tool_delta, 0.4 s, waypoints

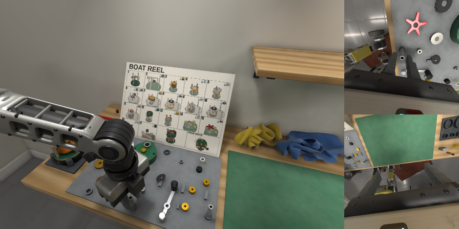R 396 119 159, 0 100 0, 97 0 -23, 110. L -105 425 224, 0 100 0, 57 0 82, 24. Base. Head 13 36. Camera 482, 0 58 81, 100 0 0

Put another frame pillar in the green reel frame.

R500500500 L500500500500500500476 B500500500
